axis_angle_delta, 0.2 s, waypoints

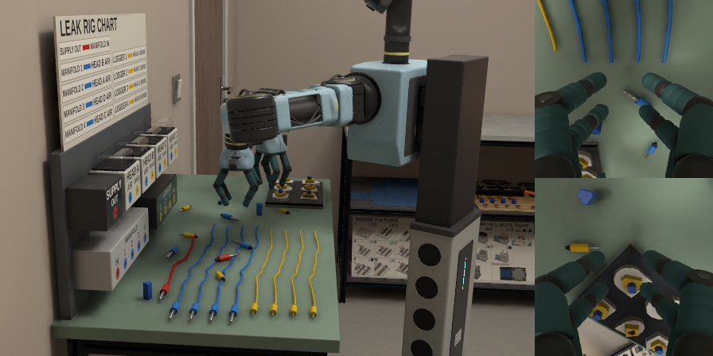R 363 82 77, -1 -1 -100, 96 -28 -1, 34, tips 19 -25 131, 19 25 131, -19 25 131, -19 -25 131. L 336 272 76, 4 -6 -100, 87 50 0, 32, tips 19 25 131, 19 -24 131, -19 -24 131, -19 24 131. Base. Camera -611 1530 542, 54 -80 -25, -82 -57 2

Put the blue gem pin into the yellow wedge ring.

right position: -1.6 5.4 -1.5; rotation: 0.06 -0.02 1.00 14.2; gripper: 3.4; thumb: 0.0 0.0 0.0; index: 0.0 0.0 0.0; middle: 0.0 0.0 0.0; ring: 0.0 0.0 0.0
left position: -2.6 8.4 0.0; rotation: -0.03 -0.01 1.00 11.2; gripper: 3.3; thumb: 0.0 0.0 0.0; index: 0.0 0.0 0.0; middle: 0.0 0.1 -0.1; ring: 0.0 0.0 0.0
base: 0.0 0.0 0.0
